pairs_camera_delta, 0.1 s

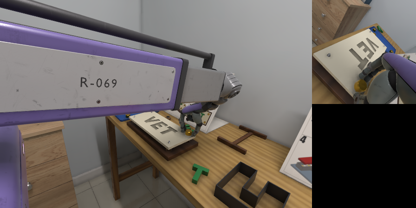R 129 105 635, 0 93 36, -71 -25 65, 31, tips 15 25 122, 24 71 123, 7 70 123, -9 31 78, -18 32 70. Base. Camera 391, 2 -93 -36

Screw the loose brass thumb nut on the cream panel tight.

position x=+1 y=-1 z=+0 rotation rx=+0.3 ry=-27.9 rz=-9.5 grip=-1 thumb thumb_x=+0 thumb_y=+0 thumb_z=+0 index index_x=+0 index_y=-1 index_z=-1 middle middle_x=+0 middle_y=+0 middle_z=+0 ring ring_x=+0 ring_y=+0 ring_z=-1 little little_x=+1 little_y=+0 little_z=+0 | base forward=+0 left=+0 turn_left=+0.0
